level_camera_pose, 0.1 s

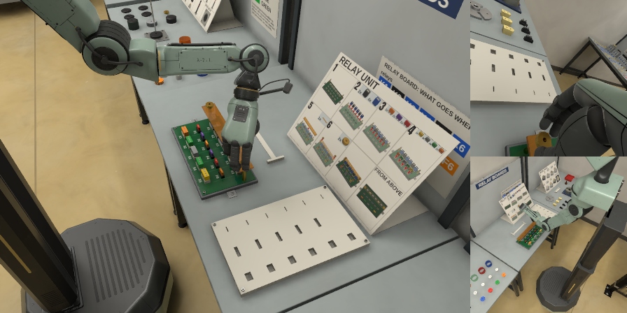R 22 691 682, 0 100 0, -30 0 -95, 25, tips 19 34 148, 31 78 149, 8 78 149, -14 51 70. Base. Camera 784, 0 71 71, 100 1 0
R506673421500600500470500405025t500500500i500500500m500500500r500500500 B500500500

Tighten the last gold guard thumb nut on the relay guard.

R505673421500600500502500400027t500499500i500501500m500501500r500499506
